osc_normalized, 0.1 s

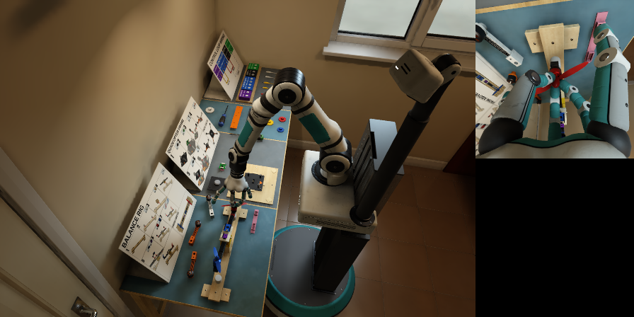R 440 81 120, 0 34 -94, -50 82 29, 11, tips 0 -12 147, 90 -29 145, 9 11 147, -8 11 146, -89 -29 145. Base. Camera 279 887 1378, 12 -64 -76, -98 -19 1

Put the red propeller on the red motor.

[0.000, 0.000, 0.000, 0.000, 0.000, 0.000, 0.86, 0.000, -0.008, 0.007, 0.000, 0.000, 0.000, 0.000, 0.000, 0.000, -0.001, 0.008, 0.006, 0.000, 0.000, 0.000, 0.000, 0.000, 0.000]
